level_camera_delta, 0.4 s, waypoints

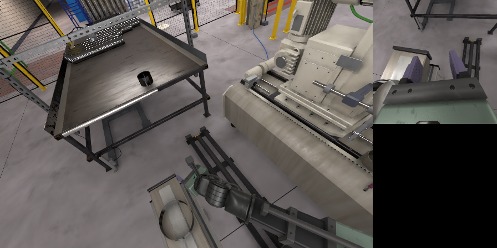R -123 614 258, -64 47 61, 69 0 73, 60. Base. Camera 1525, -15 75 64, 98 19 0

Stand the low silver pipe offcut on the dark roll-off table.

R490492386503481505500 B500500500
